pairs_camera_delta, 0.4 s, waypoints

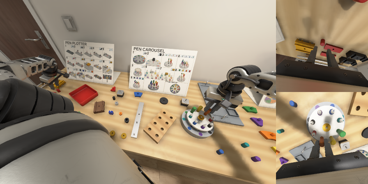R 356 89 459, 0 71 71, -90 -30 31, 16. L -589 -41 652, -40 61 68, -12 70 -70, 31. Base. Head 40 45. Camera 1269, 0 -71 -71

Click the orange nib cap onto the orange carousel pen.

R: position x=+0 y=-3 z=-3 rotation rx=+0.1 ry=+0.0 rz=+0.1 grip=-16 | L: position x=+0 y=+3 z=+3 | base forward=+0 left=+0 turn_left=+0.0
